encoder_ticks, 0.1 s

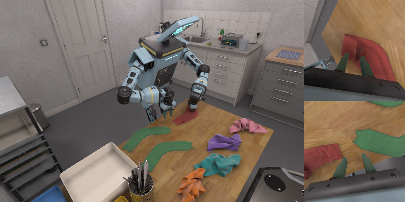R joints 71 64 -74 129 65 -85 78, 347 -276 851, 0 1 -100, -24 -97 -1, 45. L joints 88 -5 -98 65 83 -105 112, 389 0 807, -31 42 -85, 51 -68 -52, 35. Torso joints 459. Base. Camera 999 -1062 1651, -61 58 -54, 71 70 -4
2861,2774,1204,3513,2790,1080,2931,45,3047,1986,929,2790,2997,853,3318,35,459,0,0,2048

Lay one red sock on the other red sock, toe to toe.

2864,2775,1207,3516,2792,1078,2932,45,3095,2054,931,2931,3021,886,3382,35,458,0,0,2048
